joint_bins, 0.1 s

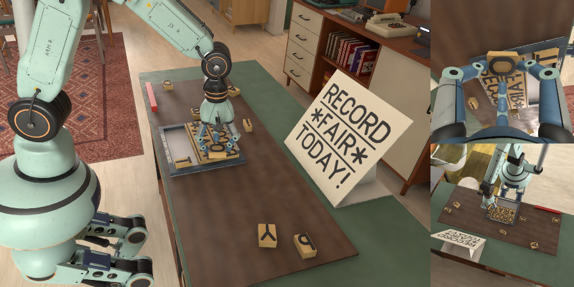R joints 13 10 112 4 46 -152, 405 -93 886, 1 0 -100, -73 69 -1, 48, tips 0 -35 147, 29 19 147, -22 13 144. Torso joints 165. Base. Camera 192 -799 1435, 23 77 -60, 96 -28 0

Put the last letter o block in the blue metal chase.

122 118 144 127 121 124 60 128 128 128 128 128 128 128 128 128 128 128 128 128
